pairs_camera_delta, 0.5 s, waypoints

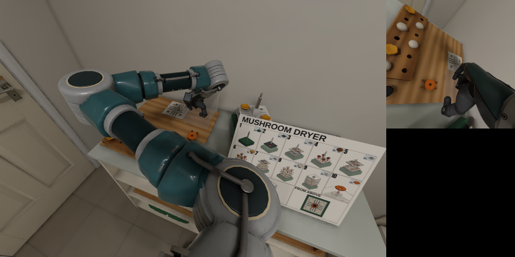R 14 -66 648, 15 67 72, -67 -47 57, 30, tips 16 16 107, 16 78 108, 6 43 74, -10 40 66, -21 39 60. Base. Head -68 45. Camera 612, 0 -70 -71

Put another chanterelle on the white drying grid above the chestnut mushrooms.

position x=-156 y=+75 z=-25 rotation rx=-3.7 ry=-26.1 rz=-21.6 thumb thumb_x=+0 thumb_y=+0 thumb_z=+0 index index_x=+0 index_y=+0 index_z=+0 middle middle_x=+0 middle_y=+0 middle_z=+0 ring ring_x=+0 ring_y=+0 ring_z=-1 little little_x=+0 little_y=+0 little_z=+0 | base forward=+0 left=+0 turn_left=+0.0
